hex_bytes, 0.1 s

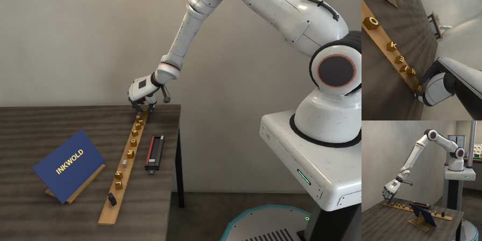R -201 626 1033, -3 90 44, -100 -3 -1, 7, tips 22 44 177, 22 84 179, 9 62 105, -14 57 94, -30 55 85. Camera 663, -3 56 83, 100 5 0

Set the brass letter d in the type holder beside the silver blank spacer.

800800800800800800FFF80C8437E980C7B87EA8018007E58017FE7F17FC80E7F4
